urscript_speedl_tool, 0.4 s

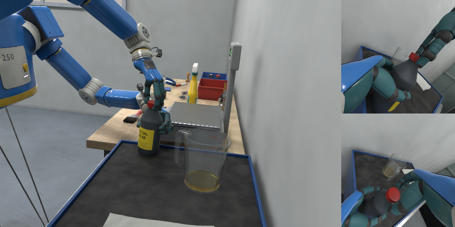R -41 255 908, 0 100 0, 49 0 -87, 63, tips 15 8 125, 21 86 126, 4 86 125. L -44 339 914, -34 20 -92, -94 0 35, 63, tips 15 -8 124, 21 -86 125, 4 -86 125. Camera 433, 2 30 95, 100 -6 0

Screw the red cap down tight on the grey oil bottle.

speedl(in_tool([0.014, -0.010, 0.006, 0.00, 0.00, 0.00]), a=5) # right
rq_move(120) # right
set_thumb([0.000, 0.011, 0.000]) # right
set_index([0.000, -0.008, 0.000]) # right
set_middle([0.000, -0.009, 0.000]) # right
speedl(in_tool([-0.008, -0.011, -0.001, 0.03, -0.03, 0.16]), a=5) # left
rq_move(127) # left
set_thumb([0.000, 0.000, 0.000]) # left
set_index([0.000, 0.000, 0.000]) # left
set_middle([0.000, 0.000, 0.000]) # left
